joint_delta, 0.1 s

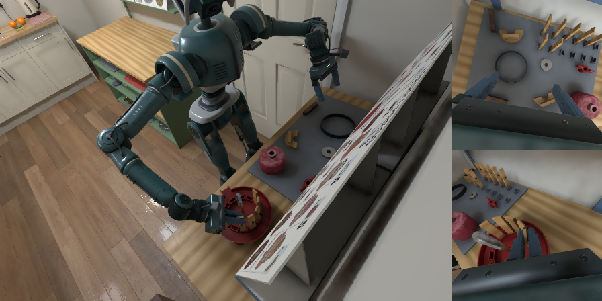R joints 48 82 -68 88 139 -39 -73, 499 -414 972, 56 55 -61, 70 -71 0, 9. L joints 65 50 -57 123 60 -98 60, 462 200 1064, 42 -1 -91, -3 -100 0, 110. Torso joints 461. Base. Camera 758 -596 1701, -52 38 -76, 73 67 -16

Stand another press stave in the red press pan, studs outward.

R495497499496503502493491 B500500500
